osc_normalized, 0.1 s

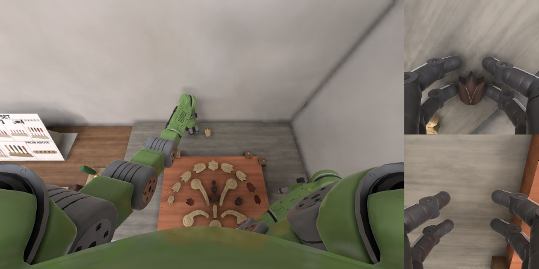R 200 -404 82, 0 0 -100, -6 100 0, 44, tips 18 -30 147, 18 29 146, -18 30 147, -18 -29 147. L 596 70 18, 0 0 -100, 83 56 0, 20, tips 18 18 146, 18 -18 146, -18 -22 147, -18 22 147. Base. Head 0 60. Camera 99 -1 835, 49 0 -87, 0 -100 0

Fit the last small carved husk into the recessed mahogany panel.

[0.051, 0.047, 0.001, 0.000, 0.000, 0.000, 0.28, 0.000, 0.000, 0.000, 0.000, 0.000, 0.000, 0.000, 0.000, 0.000, 0.000, 0.000, 0.000, -0.006, 0.001, 0.019, 0.000, 0.000, 0.000, 1.00, 0.000, -0.023, -0.011, 0.000, 0.033, -0.015, 0.000, 0.033, -0.015, 0.000, -0.033, -0.018, 0.000, 0.000, 0.000, 0.000, 0.000]
